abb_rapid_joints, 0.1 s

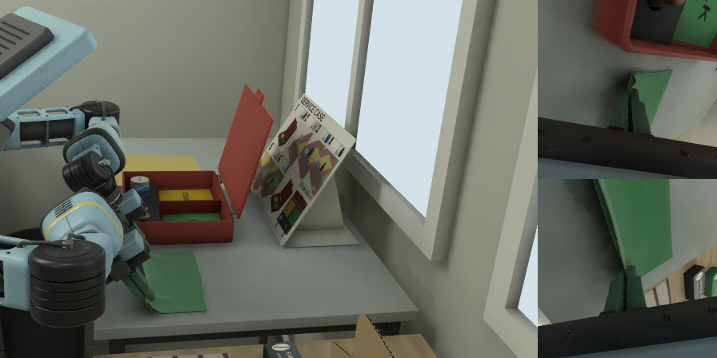R joints 126 35 -99 131 -125 88 9, 479 -113 867, 55 0 -83, 83 0 55, 2. L joints 121 30 -93 129 54 -93 8, 478 84 868, 56 0 -83, 83 0 56, 2. Torso joints 329. Base. Camera 438 -1217 1533, 21 91 -36, 98 -20 7
T_ROB_R: MoveAbsJ [126.5,35.2,-98.6,131.4,-125.1,87.5,9.0], vmax, fine, tool0;
T_ROB_R: g_MoveTo 2.1;
T_ROB_L: MoveAbsJ [121.3,30.1,-93.1,128.8,53.6,-92.8,8.4], vmax, fine, tool0;
T_ROB_L: g_MoveTo 2.1;
Set_torso [328.9];
Set_base [0.0,0.0,0.0];

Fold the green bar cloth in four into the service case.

T_ROB_R: MoveAbsJ [125.8,35.1,-99.2,133.4,-126.8,88.6,11.0], vmax, fine, tool0;
T_ROB_R: g_MoveTo 0.0;
T_ROB_L: MoveAbsJ [120.4,30.0,-93.9,130.7,51.6,-93.5,10.3], vmax, fine, tool0;
T_ROB_L: g_MoveTo 0.0;
Set_base [0.1,0.2,0.0];
